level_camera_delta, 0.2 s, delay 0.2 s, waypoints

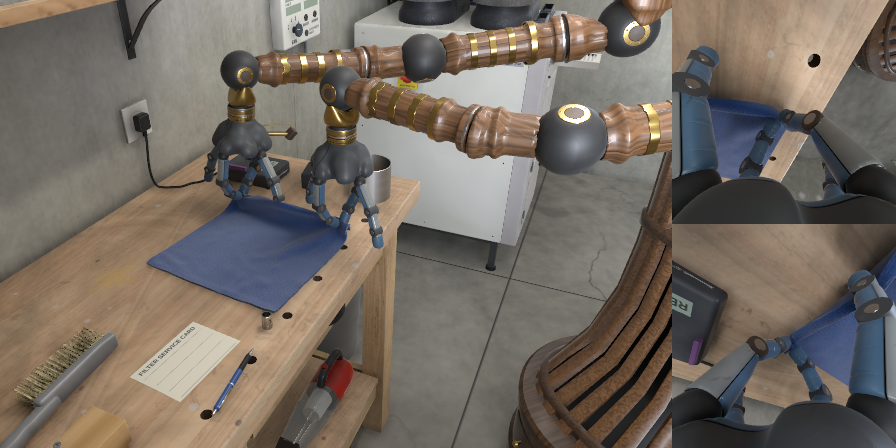R -227 615 1168, -8 100 -1, -59 -6 -81, 0, tips 0 1 175, 116 0 177, 3 21 173, -115 0 177. L 2 615 1037, -1 100 0, 79 1 61, 0, tips 0 4 178, 116 0 177, 4 -16 177, -115 0 177. Camera 820, -1 52 86, 100 2 0

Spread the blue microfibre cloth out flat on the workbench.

R508516513501500497500t500522482i500500500m497473482r500500500 L507515511500500500499t500472479i500500500m496536472r499500500
